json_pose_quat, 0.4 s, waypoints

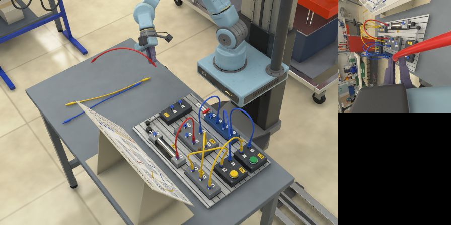R 513 25 258, 34 72 -61, 32 -70 -64, 9. Base. Camera 1202 1160 1398, -37 -56 -74, -80 60 -5
{"arm": {"position": [0.513, 0.025, 0.258], "rotation": [0.381, -0.893, -0.081, -0.225], "gripper": 0.009}, "base": [0.000, 0.000, 0.000]}

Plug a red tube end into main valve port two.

{"arm": {"position": [0.532, 0.134, 0.223], "rotation": [0.280, -0.871, -0.268, -0.301], "gripper": 0.000}}
